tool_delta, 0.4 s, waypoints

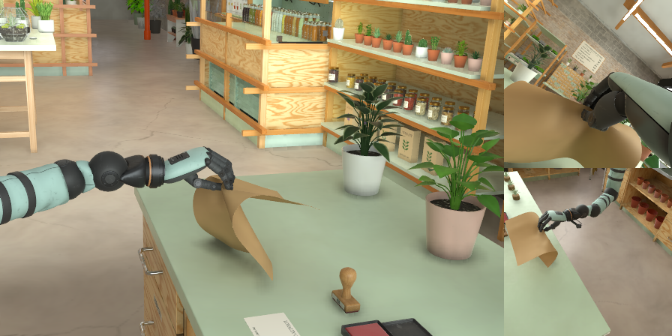R -43 412 1199, 72 65 24, 62 -76 21, 0, tips 15 43 122, 21 56 125, 5 56 124, -11 52 121, -29 53 110. Base. Camera 1482, 1 30 95, 100 -4 0

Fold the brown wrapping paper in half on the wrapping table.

R500438507490500500501t501509496i499493497m500497499r500501500l500500500 B500500500
